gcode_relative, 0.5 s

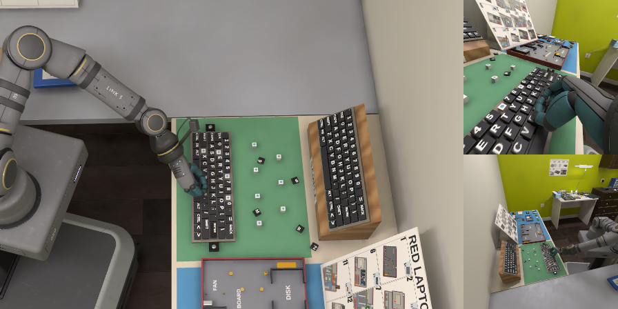R 475 178 14, 56 17 -81, 30 -95 0, 0, tips 15 34 90, 16 43 92, 5 37 62. Base. Camera 634 -398 1443, -7 43 -90, 97 25 4

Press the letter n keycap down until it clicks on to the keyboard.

G91 G1 X-0.3 Y0.3 Z-3.0 A0.0 B0.0 C0.0 S0.1
M100 (thumb) 0.7 6.0 -4.0
M100 (index) 1.2 -6.4 -4.5
M100 (middle) 0.1 0.1 -6.0
